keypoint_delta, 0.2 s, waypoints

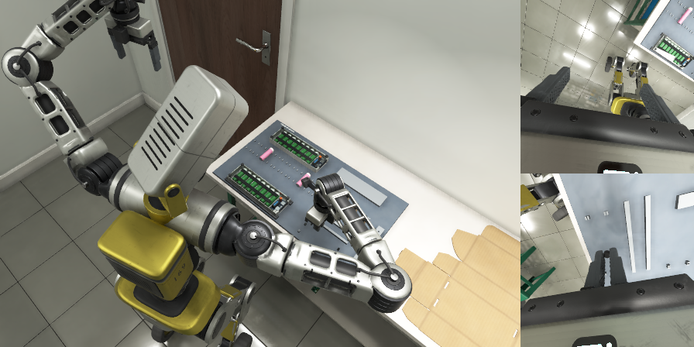R 197 996 544, 1 100 0, 67 0 75, 9. L -324 628 854, 0 100 0, 90 0 -44, 110. Base. Camera 1076, 1 80 60, 100 -2 0

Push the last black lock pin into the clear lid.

R457498528504500508492500494 L500500500 B499500500
